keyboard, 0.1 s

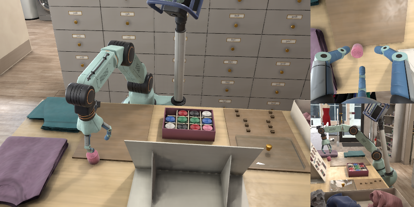R -239 704 877, 4 97 26, 75 14 -64, 68, tips 0 -42 147, 36 21 146, -36 21 147. Base. Camera 822, 0 52 85, 100 1 0

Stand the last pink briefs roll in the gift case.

> a9 f9 s5
